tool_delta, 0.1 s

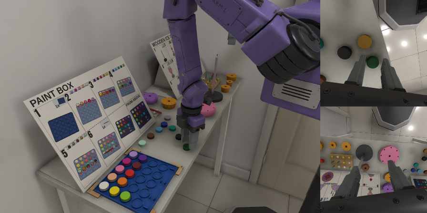R 291 246 970, 0 100 0, -23 0 -97, 60. L 99 525 659, 0 100 0, 52 0 -85, 34. Base. Camera 1335, 0 50 87, 100 0 0

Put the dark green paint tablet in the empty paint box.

R500500500 L500500508500500500500 B500500500
